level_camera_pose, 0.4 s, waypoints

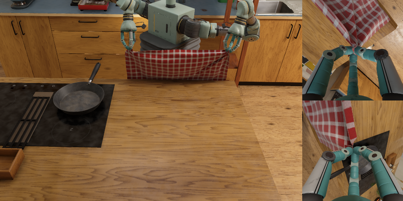R -122 731 1427, 3 86 -50, -62 -38 -69, 0, tips 0 -8 147, 8 5 148, -1 7 145. L 445 729 1399, -27 92 -28, 30 36 88, 1, tips 0 12 144, 8 -2 145, -6 -1 146. Camera 980, 0 62 79, 100 -1 0
R470683607503586450438462431000t500500500i500500500m500500500 L611682600473592472530536588001t500500500i500500500m500500500

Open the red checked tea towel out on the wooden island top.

R469699591503583445435460435048t500533475i460477458m532475463 L611699579483596476531528591038t500473481i465518465m536518463
